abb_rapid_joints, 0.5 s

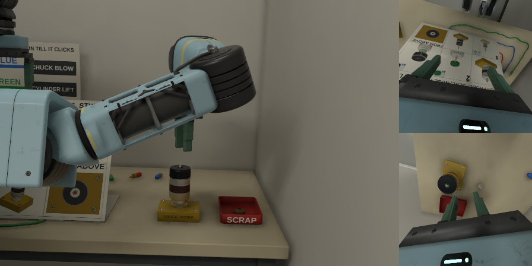R joints 11 113 26 100 113 -93 81, 434 -477 1068, 0 0 -100, 88 47 0, 36. L joints 154 2 -80 84 -54 102 -90, 360 -65 1196, 0 0 -100, 0 100 0, 110. Torso joints 390. Base. Camera -581 -514 1289, 98 0 -18, 0 -100 4
T_ROB_R: MoveAbsJ [10.5,113.4,26.0,100.1,113.0,-92.7,81.3], vmax, fine, tool0;
T_ROB_R: g_MoveTo 35.8;
T_ROB_L: MoveAbsJ [154.2,1.5,-80.3,84.0,-54.4,102.3,-90.3], vmax, fine, tool0;
T_ROB_L: g_MoveTo 110.0;
Set_torso [390.1];
Set_base [0.0,0.0,0.0];

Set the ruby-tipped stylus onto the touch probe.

T_ROB_R: MoveAbsJ [-5.7,118.6,34.6,89.2,113.4,-87.7,17.1], vmax, fine, tool0;
Set_base [0.1,0.0,0.0];
